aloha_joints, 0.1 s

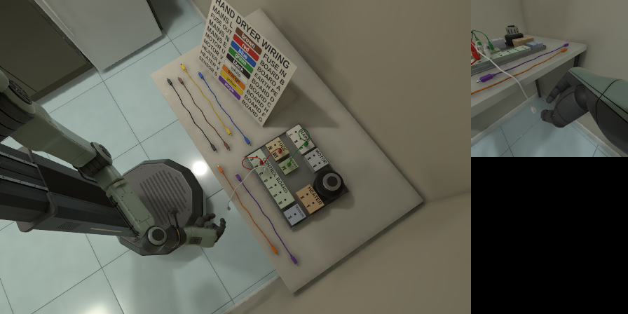R joints 84 -5 92 48 -66 -21, 315 -372 834, 54 29 -79, 48 -88 0, 9, tips 19 36 149, 21 76 150, 8 53 90, -13 49 80. Torso joints 750. Base. Camera 398 -549 2045, 9 27 -96, 84 -54 -8
[1.458, -0.087, 1.611, 0.841, -1.158, -0.365, 0.08, 0.019, 0.036, 0.149, 0.021, 0.076, 0.150, 0.008, 0.053, 0.090, -0.013, 0.049, 0.080, 0.750, 0.000, 0.000, 0.000]

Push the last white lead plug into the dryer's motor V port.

[1.417, -0.107, 1.628, 0.801, -1.101, -0.324, 0.08, 0.020, 0.036, 0.148, 0.020, 0.076, 0.150, 0.008, 0.052, 0.089, -0.013, 0.049, 0.080, 0.750, 0.000, 0.000, 0.000]
